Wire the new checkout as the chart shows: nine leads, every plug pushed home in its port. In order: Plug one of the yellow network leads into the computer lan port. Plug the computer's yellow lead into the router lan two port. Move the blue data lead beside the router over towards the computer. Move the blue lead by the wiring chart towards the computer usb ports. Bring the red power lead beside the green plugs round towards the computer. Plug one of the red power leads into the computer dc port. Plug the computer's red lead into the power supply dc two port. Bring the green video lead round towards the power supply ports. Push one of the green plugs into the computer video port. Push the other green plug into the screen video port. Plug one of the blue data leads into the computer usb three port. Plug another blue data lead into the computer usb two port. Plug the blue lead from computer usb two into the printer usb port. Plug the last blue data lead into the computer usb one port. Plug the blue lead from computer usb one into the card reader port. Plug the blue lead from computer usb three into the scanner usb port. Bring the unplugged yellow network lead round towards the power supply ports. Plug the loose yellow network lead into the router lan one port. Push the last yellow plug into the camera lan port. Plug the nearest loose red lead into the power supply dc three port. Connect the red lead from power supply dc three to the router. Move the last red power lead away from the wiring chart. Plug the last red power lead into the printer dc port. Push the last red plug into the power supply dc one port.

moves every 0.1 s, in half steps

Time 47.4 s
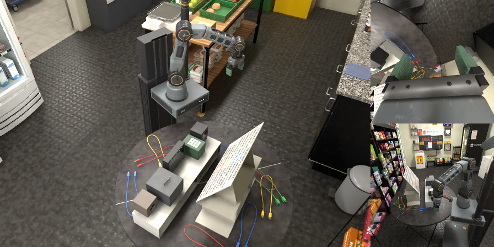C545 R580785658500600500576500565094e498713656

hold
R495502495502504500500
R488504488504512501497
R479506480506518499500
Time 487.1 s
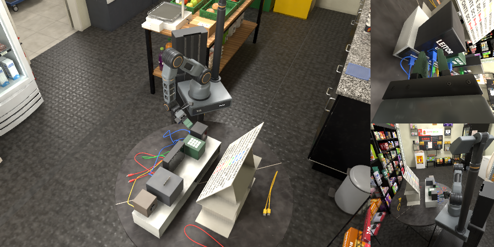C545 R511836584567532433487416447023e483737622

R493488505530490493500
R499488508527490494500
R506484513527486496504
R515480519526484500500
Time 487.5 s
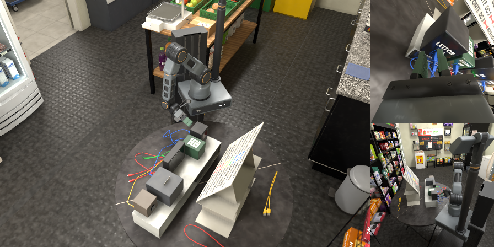C545 R511833586574542448490430429023e488730625

R521480522524482502500
R522480524524480500500
R519480523524482500497
R520478524524482500500
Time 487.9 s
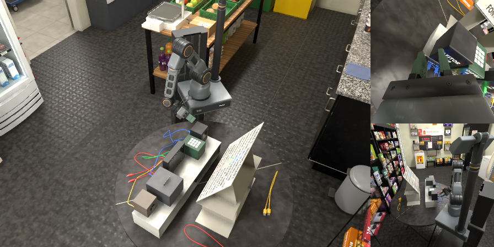C545 R516828591580551468501445416027e496724629

R522476524524480502500
R529478519523480506500
R537480512521482509500
R549484500518482515500
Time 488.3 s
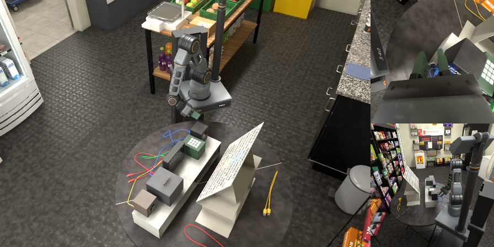C545 R523824594580559489516461409024e505720632

R557488487513482520500
R559492475506484525500
R560496467500488526500
R560498465497490528500
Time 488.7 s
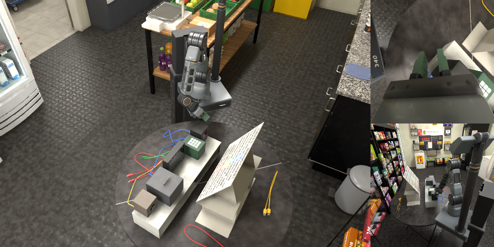C545 R537822589567574500533470411024e517717635

R561498463497490528500
R561496463496488528500
R556496467496490526500
R534496479497494516500
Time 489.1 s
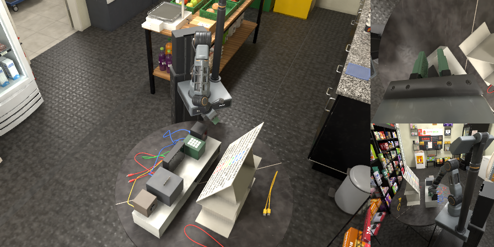C545 R549822581551586504546477414024e525716636

hold
hold
hold
hold
hold
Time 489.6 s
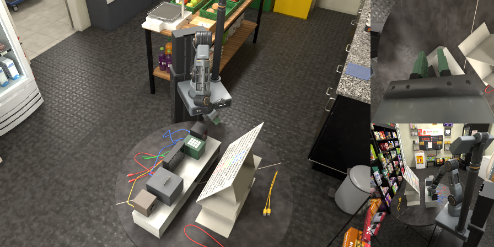C545 R549821581550586504546477415024e525716636

R498502500
hold
hold
hold
R527498484500496512500
